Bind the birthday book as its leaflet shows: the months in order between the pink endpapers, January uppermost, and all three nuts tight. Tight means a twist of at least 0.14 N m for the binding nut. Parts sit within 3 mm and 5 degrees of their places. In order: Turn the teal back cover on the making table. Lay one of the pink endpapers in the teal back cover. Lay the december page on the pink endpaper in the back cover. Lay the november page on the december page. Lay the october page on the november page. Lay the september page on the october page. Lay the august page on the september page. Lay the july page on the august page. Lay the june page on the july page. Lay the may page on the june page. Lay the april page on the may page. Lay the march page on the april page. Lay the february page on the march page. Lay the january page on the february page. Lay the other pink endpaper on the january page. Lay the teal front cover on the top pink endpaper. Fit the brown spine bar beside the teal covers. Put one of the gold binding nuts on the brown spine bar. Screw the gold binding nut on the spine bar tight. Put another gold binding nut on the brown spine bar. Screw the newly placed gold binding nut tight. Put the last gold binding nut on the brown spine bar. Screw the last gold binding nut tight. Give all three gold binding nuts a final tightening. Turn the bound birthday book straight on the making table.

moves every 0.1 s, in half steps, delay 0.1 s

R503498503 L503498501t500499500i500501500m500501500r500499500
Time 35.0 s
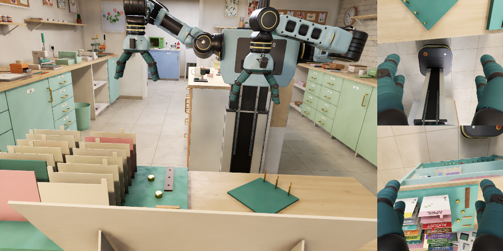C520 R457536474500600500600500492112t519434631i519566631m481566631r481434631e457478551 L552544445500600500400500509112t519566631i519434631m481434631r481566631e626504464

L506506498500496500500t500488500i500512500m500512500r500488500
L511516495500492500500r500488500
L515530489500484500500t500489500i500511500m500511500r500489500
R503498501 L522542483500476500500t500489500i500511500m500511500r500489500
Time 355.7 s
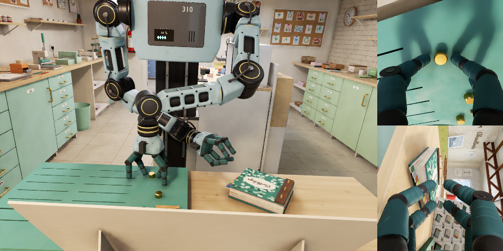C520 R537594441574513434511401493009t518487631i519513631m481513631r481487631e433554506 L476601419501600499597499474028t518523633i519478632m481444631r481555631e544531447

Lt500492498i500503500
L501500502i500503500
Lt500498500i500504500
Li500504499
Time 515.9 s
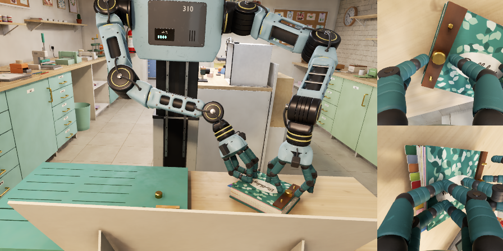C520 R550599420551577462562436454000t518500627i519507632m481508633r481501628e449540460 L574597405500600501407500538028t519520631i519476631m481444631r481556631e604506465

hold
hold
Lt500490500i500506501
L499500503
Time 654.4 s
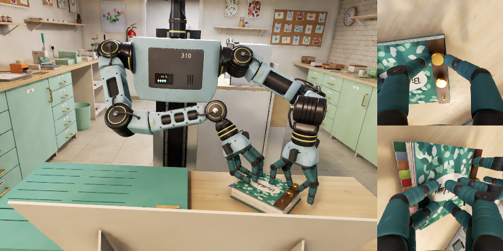C520 R552598418551577462562436454007t519491629i519514631m481514631r481491629e449569449 L578597404500600499565500424014t518511631i519481634m481444631r481556631e606549474

L494500506500534500500
L492500509500548500500
L492500509500550500500
L492500509500538500500
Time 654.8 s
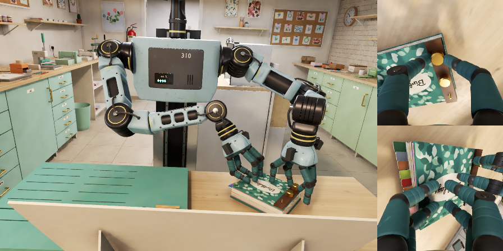C520 R552598418551577462562436454007t519491629i519514631m481514631r481491629e449569449 L577597404499600500551500414014t518511631i519481635m481444631r481556631e607549475

hold
hold
hold
hold
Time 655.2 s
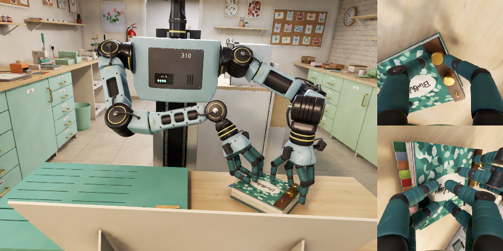C520 R552598418551577462562436454007t519491629i519514631m481514631r481491629e449569449 L576597405499600500539500408014t518511631i519481635m481444631r481556631e607548475

Lt500508500i500496500
Lt500512499i500493500
L499500503i500491500
Lt500507500
Lt500500501i500499498
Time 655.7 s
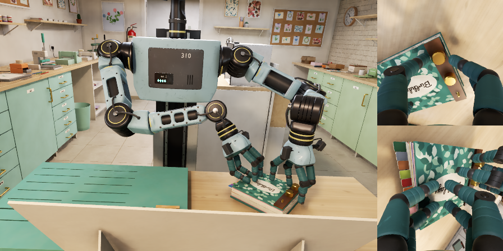C520 R552598418551577462562436454006t519491629i519514631m481514631r481491629e449569449 L576597405499600500539500408029t518521630i519476635m481444631r481556631e607548475

Lt500497501
hold
Li500502498
hold
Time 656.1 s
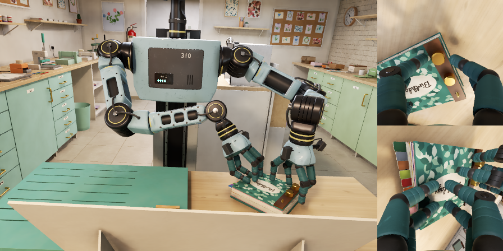C520 R552598418551577462562436454007t519491629i519514631m481514631r481491629e449569449 L576597405499600500539500408029t518520631i519475633m481444631r481556631e607548475

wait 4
L499500503
hold
hold
L500500500500488500500
L501498497500474500500
L503498495500458500500
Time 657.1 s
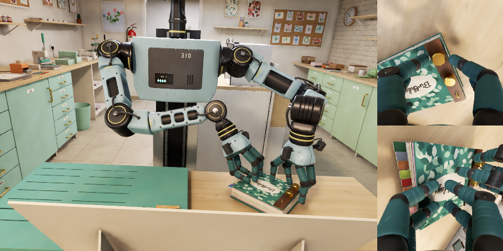C520 R552598418551577462562436454007t519491629i519514631m481514631r481491629e449569449 L576597405499600500542500409027t518520631i519476631m481444631r481556631e607548475

L505498494500446500500
L507500496500438500500
L508500498500434500500
L510498497499434498500
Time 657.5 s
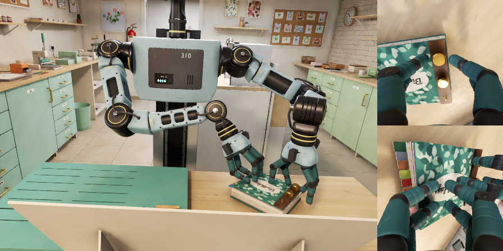C520 R552598418551577462562436454007t519491629i519514631m481514631r481491629e449569449 L577597404499600500564500423027t518520631i519476631m481444631r481556631e607549475

L509498495499434498500
L507498496499436498500
L508498498500442500500
L506498498500450500500
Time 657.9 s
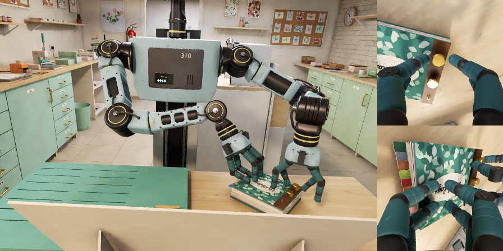C520 R552598418551577462562436454007t519491629i519514631m481514631r481491629e449569449 L579597403500600499590499456027t518520631i519476631m481444631r481556631e606550475

L506500500500460500500
L504500499500474500500
hold
hold
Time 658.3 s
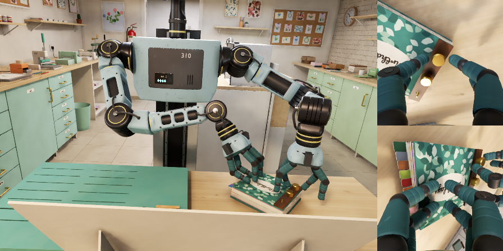C520 R552598418551577462562436454007t519491629i519514631m481514631r481491629e449569449 L580597403500600499597500477027t518520631i519476631m481444631r481556631e606550475

hold
hold
Lt500491500i500506501
hold
Li500507501
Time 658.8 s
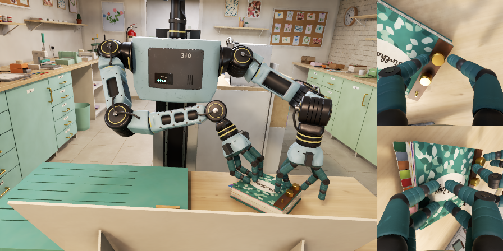C520 R552598418551577462562436454007t519491629i519514631m481514631r481491629e449569449 L580597403500600499597500478020t518515631i519479632m481444631r481556631e606551474

Lt500496500i500508500
Lt500495500i500508500
Lt500493499i500509499
L499500503t500492498i500509498
Lt501490496
Lt501490495
Lt501489493
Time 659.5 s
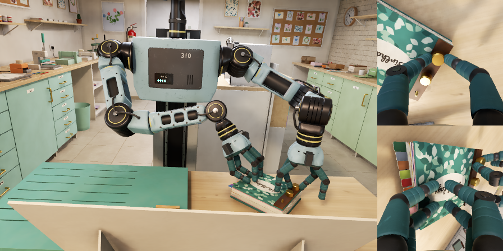C520 R552598418551577462562436454007t519491629i519514631m481514631r481491629e449569449 L580596403500600499597500478014t518512632i519482634m481444631r481556631e606550475

hold
hold
hold
hold
L494500502500518500500
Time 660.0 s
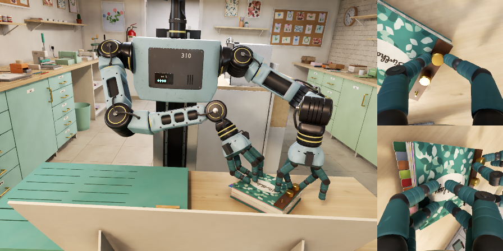C520 R552598418551577462562436454007t519491629i519514631m481514631r481491629e449569449 L581597403500600499597500477014t519512630i519481634m481444631r481556631e606550475

L490500501500534500500
L489500504499548498500
L489500504499550498500
L490500503499538498500
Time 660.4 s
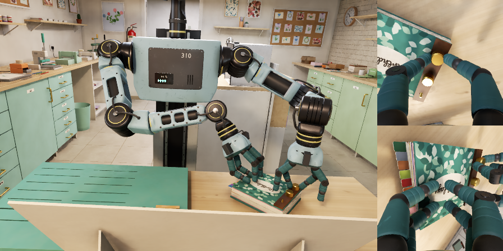C520 R552598418551577462562436454007t519491629i519514631m481514631r481491629e449569449 L580597403500600500594500467014t520511630i519481634m481444631r481556631e606550474

hold
hold
hold
hold
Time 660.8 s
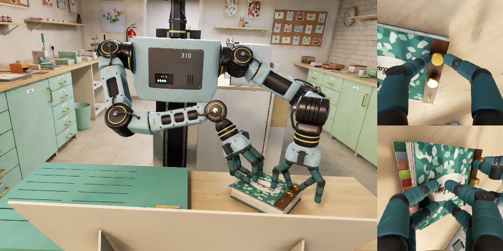C520 R552598418551577462562436454007t519491629i519514631m481514631r481491629e449569449 L579597403500600500586500449014t520511630i519481634m481444631r481556631e606550474

L495500504498518501500
L491500505498536501500
L490500507500550500500
L489498505500550500500
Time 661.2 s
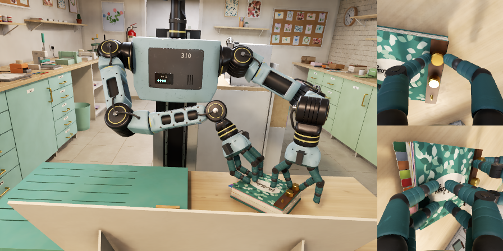C520 R552598418551577462562436454007t519491629i519514631m481514631r481491629e449569449 L579597403500600499582500442014t520511630i519481634m481444631r481556631e606549474

L491498505500538500500
L493498504
hold
hold
